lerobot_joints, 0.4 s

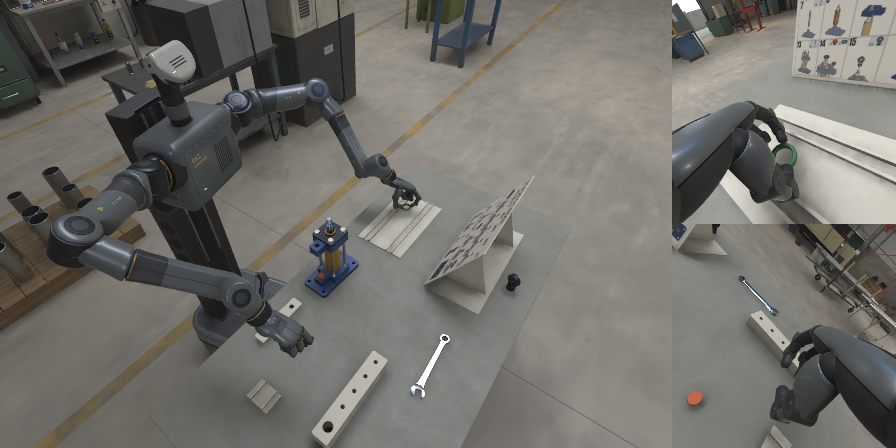R joints 90 94 -118 114 53 -28 64, 581 -376 937, 0 0 -100, 100 0 0, 14, tips 17 26 108, 26 67 109, 6 44 75, -13 41 67. L joints 71 67 -114 82 29 -25 134, 684 366 815, 20 -28 -94, -77 -63 2, 18, tips 17 -22 108, 26 -68 110, 6 -45 63, -14 -43 57. Torso joints 664. Base. Camera 920 -744 1839, -32 64 -70, 92 40 -6
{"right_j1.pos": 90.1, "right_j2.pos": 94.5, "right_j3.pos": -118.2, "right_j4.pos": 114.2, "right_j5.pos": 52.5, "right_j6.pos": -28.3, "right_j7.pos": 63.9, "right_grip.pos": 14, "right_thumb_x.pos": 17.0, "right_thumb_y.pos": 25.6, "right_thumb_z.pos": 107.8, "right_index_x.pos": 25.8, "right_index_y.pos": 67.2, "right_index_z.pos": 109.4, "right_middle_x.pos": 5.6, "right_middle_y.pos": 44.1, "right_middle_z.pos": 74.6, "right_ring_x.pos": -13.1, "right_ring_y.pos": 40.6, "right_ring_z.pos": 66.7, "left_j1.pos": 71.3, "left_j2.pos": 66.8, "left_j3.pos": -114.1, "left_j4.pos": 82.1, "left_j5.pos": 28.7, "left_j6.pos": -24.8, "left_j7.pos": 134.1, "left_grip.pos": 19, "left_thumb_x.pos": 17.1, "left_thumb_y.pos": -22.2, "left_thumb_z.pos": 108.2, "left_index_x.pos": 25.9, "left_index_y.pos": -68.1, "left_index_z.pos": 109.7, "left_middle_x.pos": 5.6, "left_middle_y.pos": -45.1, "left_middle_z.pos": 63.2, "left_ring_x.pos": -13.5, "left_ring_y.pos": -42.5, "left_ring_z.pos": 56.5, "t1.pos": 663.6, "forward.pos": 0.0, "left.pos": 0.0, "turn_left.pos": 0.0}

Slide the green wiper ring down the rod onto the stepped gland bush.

{"right_j1.pos": 90.3, "right_j2.pos": 94.6, "right_j3.pos": -118.2, "right_j4.pos": 114.3, "right_j5.pos": 52.9, "right_j6.pos": -28.4, "right_j7.pos": 63.6, "right_grip.pos": 14, "right_thumb_x.pos": 16.8, "right_thumb_y.pos": 24.9, "right_thumb_z.pos": 107.8, "right_index_x.pos": 25.9, "right_index_y.pos": 67.3, "right_index_z.pos": 109.8, "right_middle_x.pos": 5.6, "right_middle_y.pos": 43.9, "right_middle_z.pos": 73.8, "right_ring_x.pos": -13.3, "right_ring_y.pos": 40.5, "right_ring_z.pos": 66.2, "left_j1.pos": 86.6, "left_j2.pos": 74.4, "left_j3.pos": -122.8, "left_j4.pos": 92.5, "left_j5.pos": 40.9, "left_j6.pos": -20.9, "left_j7.pos": 118.8, "left_grip.pos": 3, "left_thumb_x.pos": 18.3, "left_thumb_y.pos": -27.3, "left_thumb_z.pos": 106.1, "left_index_x.pos": 24.9, "left_index_y.pos": -61.0, "left_index_z.pos": 106.6, "left_middle_x.pos": 5.6, "left_middle_y.pos": -45.1, "left_middle_z.pos": 63.5, "left_ring_x.pos": -13.4, "left_ring_y.pos": -42.3, "left_ring_z.pos": 56.3, "t1.pos": 662.3, "forward.pos": 0.0, "left.pos": 0.0, "turn_left.pos": 0.0}
